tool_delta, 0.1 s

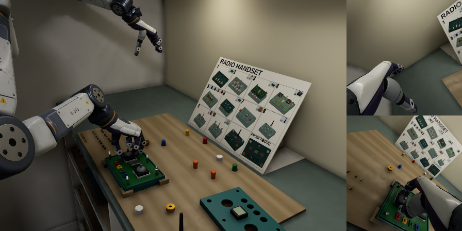R -140 457 772, -1 100 0, 87 0 50, 27, tips 15 26 124, 23 68 125, 6 68 125, -10 42 56, -22 42 51. L -108 241 1271, 0 100 0, -82 0 -57, 96, tips 15 12 123, 21 -106 124, 4 -106 125, -13 -106 122, -28 -104 102. Base. Camera 509, 0 39 92, 100 0 0

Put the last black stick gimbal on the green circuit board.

R500500503500500500485t501514496i499492498m500493497r500500500l500500500 L500500500t500500500i500500500 B500500500
